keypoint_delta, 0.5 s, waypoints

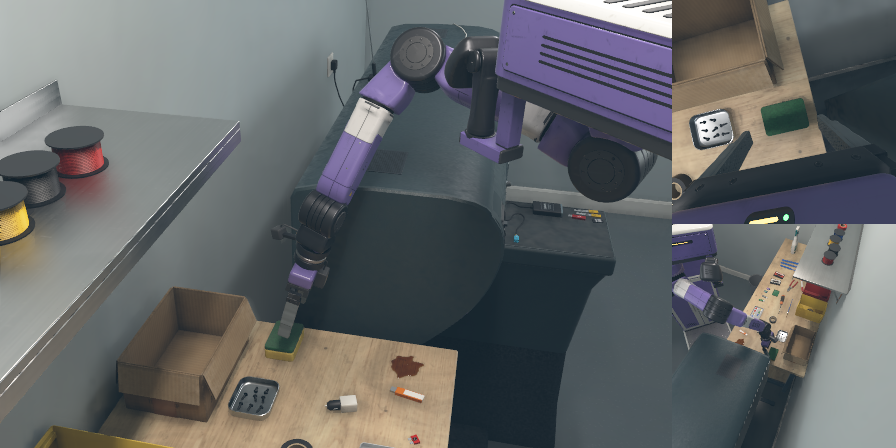R -85 907 1175, -25 97 6, 23 0 97, 110. Camera 1003, 0 50 86, 100 -1 0

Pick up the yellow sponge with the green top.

R481569508501500499498500499
